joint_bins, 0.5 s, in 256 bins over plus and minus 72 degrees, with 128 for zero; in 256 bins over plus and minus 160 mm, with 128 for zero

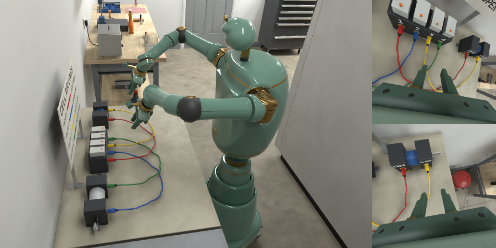R joints 116 58 -123 104 -130 74 -150, 549 -359 1030, 42 -16 -89, 0 -99 17, 34. L joints 106 14 -110 93 -122 61 -105, 550 -26 1031, 43 -28 -86, 0 -95 31, 34. Torso joints 364. Base. Camera 588 1164 1843, -20 -80 -57, -98 20 5

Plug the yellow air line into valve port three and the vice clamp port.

done
